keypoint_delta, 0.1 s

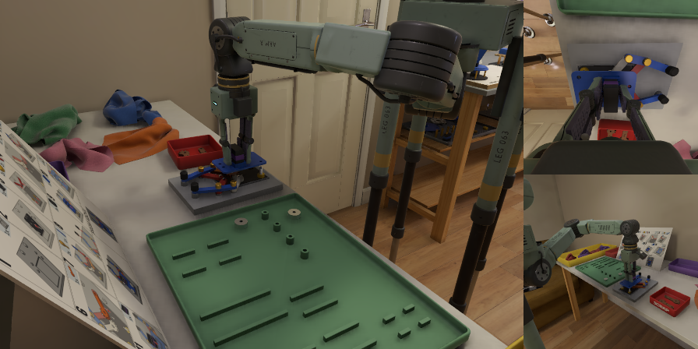R -54 358 801, 0 100 0, -86 0 -51, 26. Camera 436, 0 45 89, 100 -1 0

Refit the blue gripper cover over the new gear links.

R501502499491501496506500504
